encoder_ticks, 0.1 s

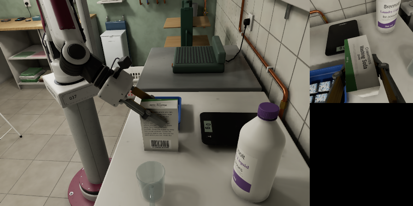R joints 11 35 100 79 41 -118, 687 49 971, 56 55 -62, 70 -72 0, 49. Camera 1103 -263 1338, -69 49 -53, 61 79 -7
2177,2448,3187,2946,2515,708,49

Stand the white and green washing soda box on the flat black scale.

2173,2415,3166,2889,2525,789,40
